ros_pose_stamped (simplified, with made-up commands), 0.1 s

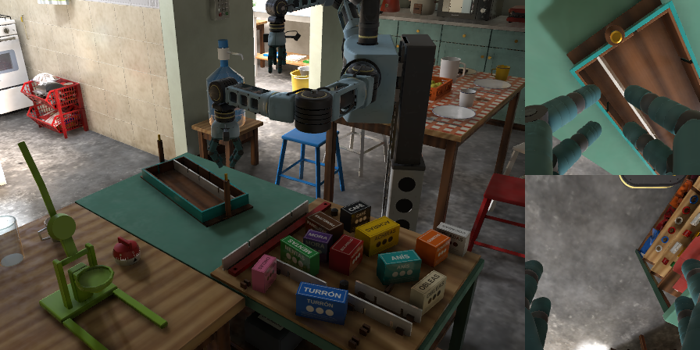R 385 -260 305, 0 0 -100, 0 100 0, 112, tips 19 -66 131, 19 66 131, -19 66 131, -19 -66 131. L 462 330 160, 3 0 -100, 97 25 3, 19, tips 19 17 131, 19 -18 131, -19 -18 131, -19 17 131. Base. Camera 122 1623 779, 16 -88 -45, -99 -16 -2
right_pose: {position: {x: 0.3846, y: -0.2604, z: 0.3048}, orientation: {x: 0.000, y: -1.000, z: -0.001, w: 0.001}}
right_gripper: {position: 0.1117}
right_thumb: {thumb_x: 0.0186, thumb_y: -0.0659, thumb_z: 0.1312}
right_index: {index_x: 0.0186, index_y: 0.0657, index_z: 0.1312}
right_middle: {middle_x: -0.0186, middle_y: 0.0657, middle_z: 0.1312}
right_ring: {ring_x: -0.0186, ring_y: -0.0657, ring_z: 0.1312}
left_pose: {position: {x: 0.4616, y: 0.3297, z: 0.1600}, orientation: {x: 0.611, y: 0.792, z: 0.009, w: 0.013}}
left_gripper: {position: 0.0187}
left_thumb: {thumb_x: 0.0186, thumb_y: 0.0173, thumb_z: 0.1306}
left_index: {index_x: 0.0186, index_y: -0.0176, index_z: 0.1308}
left_middle: {middle_x: -0.0186, middle_y: -0.0177, middle_z: 0.1308}
left_ring: {ring_x: -0.0186, ring_y: 0.0175, ring_z: 0.1308}
base: {forward: 0.0000, left: 0.0000, turn_left: 0.000}

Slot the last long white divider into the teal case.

right_pose: {position: {x: 0.3847, y: -0.2606, z: 0.3047}, orientation: {x: 0.000, y: -1.000, z: -0.001, w: 0.000}}
left_pose: {position: {x: 0.4110, y: 0.3754, z: 0.1676}, orientation: {x: 0.698, y: 0.716, z: 0.005, w: 0.004}}
left_thumb: {thumb_x: 0.0186, thumb_y: 0.0172, thumb_z: 0.1306}
left_index: {index_x: 0.0186, index_y: -0.0177, index_z: 0.1308}
left_middle: {middle_x: -0.0186, middle_y: -0.0179, middle_z: 0.1308}
left_ring: {ring_x: -0.0186, ring_y: 0.0182, ring_z: 0.1309}
base: {forward: 0.0001, left: -0.0001, turn_left: 0.000}
